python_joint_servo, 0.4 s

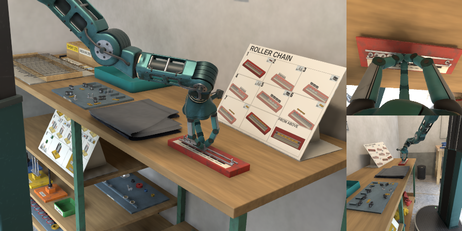R joints 77 40 45 43 -101 57, 284 -460 42, 18 -7 -98, -71 -70 -7, 3, tips 0 -11 152, 8 4 152, -9 5 153. Torso joints 763. Base. Camera -835 -966 551, 83 45 -33, 49 -87 3
arm.servo_j([1.346, 0.705, 0.784, 0.742, -1.768, 0.997])
arm.gripper.move(0.003)
arm.move_thumb(0.000, -0.011, 0.152)
arm.move_index(0.008, 0.004, 0.152)
arm.move_middle(-0.009, 0.005, 0.153)
torso.move(0.763)
base.move(0.000, 0.000, 0.000)

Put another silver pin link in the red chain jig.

arm.servo_j([1.302, 0.807, 0.593, 0.659, -1.716, 1.035])
arm.gripper.move(0.000)
arm.move_thumb(0.000, -0.009, 0.151)
arm.move_middle(-0.007, 0.003, 0.152)
